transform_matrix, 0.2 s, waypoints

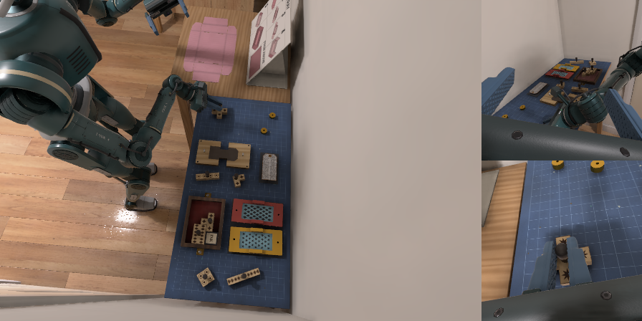R 524 3 55, 80 -5 -60, -6 -100 0, 14. L 374 155 332, 34 -94 -7, -89 -29 -34, 110. Base. Camera 503 -697 1016, 8 42 -90, 99 -9 5
right matrix: 0.600 -0.063 0.798 0.524 -0.039 -0.998 -0.050 0.003 0.799 -0.001 -0.601 0.055; gripper: 0.014
left matrix: -0.298 -0.894 0.336 0.374 -0.176 -0.294 -0.939 0.155 0.938 -0.339 -0.070 0.332; gripper: 0.110
base: 0.000 0.000 0.000

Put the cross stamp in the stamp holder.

right matrix: 0.600 -0.065 0.798 0.523 -0.040 -0.998 -0.051 -0.004 0.799 -0.001 -0.601 0.091; gripper: 0.010
